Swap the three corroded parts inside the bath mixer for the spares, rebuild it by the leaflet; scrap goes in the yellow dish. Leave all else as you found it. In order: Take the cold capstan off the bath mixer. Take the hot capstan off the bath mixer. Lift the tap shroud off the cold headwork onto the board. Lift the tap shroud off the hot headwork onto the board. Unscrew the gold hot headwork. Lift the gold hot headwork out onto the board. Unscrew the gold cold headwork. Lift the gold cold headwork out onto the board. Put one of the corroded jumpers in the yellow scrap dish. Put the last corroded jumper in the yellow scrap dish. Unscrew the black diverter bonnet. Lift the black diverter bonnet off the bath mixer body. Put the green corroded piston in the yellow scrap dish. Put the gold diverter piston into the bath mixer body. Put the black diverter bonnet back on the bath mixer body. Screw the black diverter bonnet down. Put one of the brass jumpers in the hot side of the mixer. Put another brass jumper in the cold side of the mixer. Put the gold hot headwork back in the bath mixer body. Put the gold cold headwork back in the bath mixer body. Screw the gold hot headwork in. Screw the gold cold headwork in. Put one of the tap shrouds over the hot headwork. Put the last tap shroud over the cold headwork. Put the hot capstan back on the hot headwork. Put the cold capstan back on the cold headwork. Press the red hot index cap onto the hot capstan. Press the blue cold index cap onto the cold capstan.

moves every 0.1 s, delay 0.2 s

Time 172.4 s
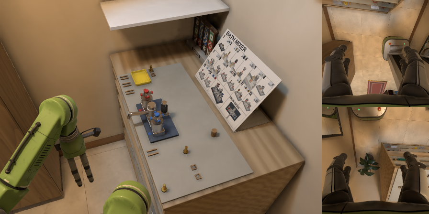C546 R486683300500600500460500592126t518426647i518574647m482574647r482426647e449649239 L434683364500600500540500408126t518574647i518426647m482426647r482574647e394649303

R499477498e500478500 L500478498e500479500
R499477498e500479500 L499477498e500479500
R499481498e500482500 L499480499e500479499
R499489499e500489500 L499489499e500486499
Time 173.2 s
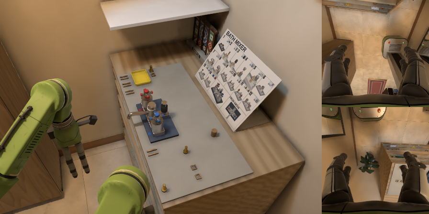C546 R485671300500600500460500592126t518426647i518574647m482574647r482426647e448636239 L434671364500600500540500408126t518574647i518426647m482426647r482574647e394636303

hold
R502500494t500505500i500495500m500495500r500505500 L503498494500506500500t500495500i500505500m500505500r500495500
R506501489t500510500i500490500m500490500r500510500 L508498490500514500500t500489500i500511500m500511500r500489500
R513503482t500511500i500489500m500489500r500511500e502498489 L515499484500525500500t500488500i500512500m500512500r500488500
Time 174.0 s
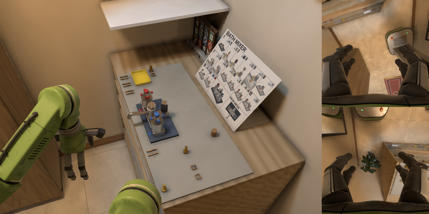C546 R494673291500600500460500592101t518441647i518558647m482558647r482442647e450635232 L443672355500600500488500401101t518559647i518442647m482442647r482558647e395637301

R517508478t500506500i500489500m500489500r500511500e503502490 L531502470500554500500t500493500i500511500m500511500r500489500
R511506486t500507500i500489500m500489500r500511500e502504494 L531502471499553500500t500492500i500511500m500511500r500489500
R505504492t500508500i500489500m500489500r500511500e501502497 L531502471499554500500t500492500i500511500m500511500r500489500
Rt500509500i500489500m500489500r500511500 L531501471499554499500t500492500i500512500m500512500r500488500
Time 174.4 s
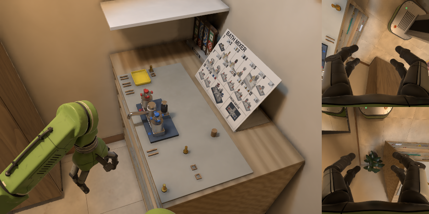C546 R502677281500600500460500592080t518448647i518544647m482544647r482456647e451635227 L457673343499600500420500440079t518551647i518456647m482456647r482544647e399638300

Rt500509500i500488500m500488500r500512500 L530502470499554499500t500491500i500512500m500512500r500488500
R499499499t500509500i500488500m500488500r500512500 L531501470499554499500t500491500i500512500m500512500r500488500
Rt500510500i500494500m500494500r500506500 L531502470500553499500t500490500i500506500m500506500r500494500
Rt500512499i500494499m500494499r500506499 L531502470500553499500t500488500i500505500m500505500r500495500e520500498
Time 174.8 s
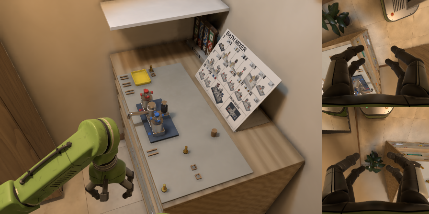C546 R502677281500600500460500592055t518459647i518531647m482531647r482469647e451635227 L470674330499600500401499516055t518540647i518470647m482470647r482530647e405639300

Rt500512499 L529502472499552500500t500488500e520496497
Rt500508498i500484496m500484496r500516496 L526503475499546499500t500491498i500516496m500516496r500484496e517494497
Rt500501500i500499500m500499500r500501500 L521505480500537499500t500498500i500501500m500501500r500499500e514497497
Rt500502500i500498500m500498500r500502500 L513504487500525499500t500499500e509500498
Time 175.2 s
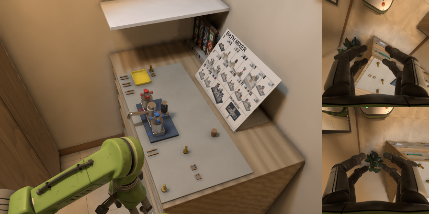C546 R502677281500600500460500592034t518473646i518523646m482523646r482477646e451635227 L483675319499600500438500579033t518526647i518477646m482477646r482523646e413638299

Rt500501501i500506502m500506502r500494502 L506503492500514499500e505501499
L502501496500506499500e502501500
Li500499500m500499500r500501500
hold
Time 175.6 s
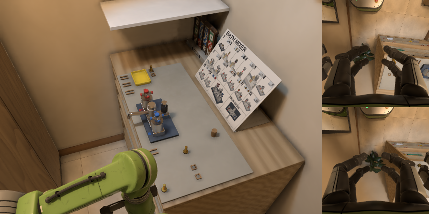C546 R502677281500600500460500592033t518474646i518523647m482523647r482476647e451635227 L488677315499600500461500592034t518526647i518475647m482475647r482525647e416638299

hold
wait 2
R499499499 L498499499
hold
hold
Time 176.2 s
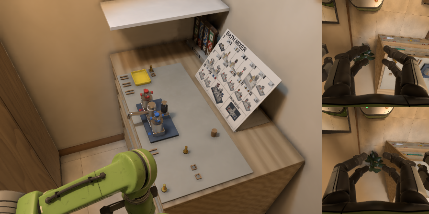C546 R502677281500600500460500592034t518475646i518524647m482524647r482476647e451635227 L487677315500600500460500592034t518525647i518475647m482475647r482525647e416638299

hold
R499499499 B500501500
B502506500
B504512499
B506519498
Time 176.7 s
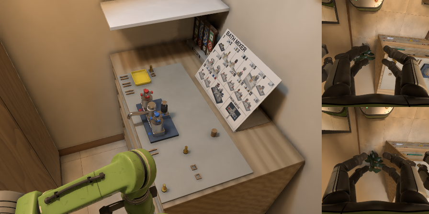C546 R502677281500600500460500592034t518475646i518524647m482524647r482476647e451635228 L487677315500600500460500592034t518525647i518475647m482475647r482525647e416638299

B508525498
B510531498
B512536497
B514541497
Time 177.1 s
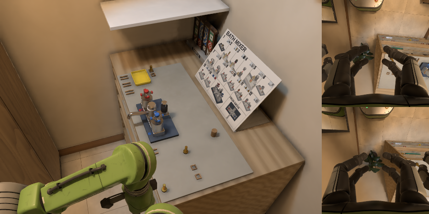C546 R502677289500600500461500592034t518475646i518524647m482524647r482476647e450635238 L487677323500600500461500592034t518525647i518475647m482475647r482525647e415638310

B516546496
B517551496
B518555496
L498500502 B519558496
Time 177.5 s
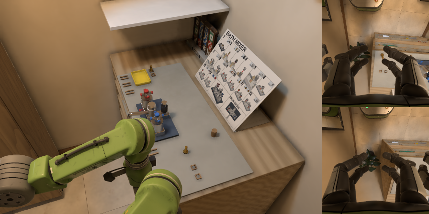C546 R501677310500600500462500592034t518475646i518524647m482524647r482476647e448635258 L486677344500600500462500593034t518525647i518475647m482475647r482525647e414638330

B520561495
B521563495
B521564495
B522565495
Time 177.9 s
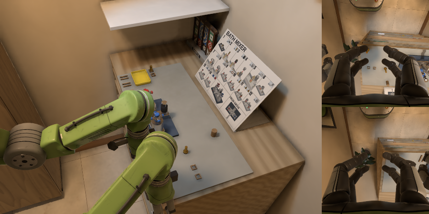C546 R499677332500600500463500593034t518475646i518524647m482524647r482476647e446635284 L485677367500600500463500593034t518525647i518475647m482475647r482525647e413638356

R499500499 B522566495
B522566495
B521564495
B521563495
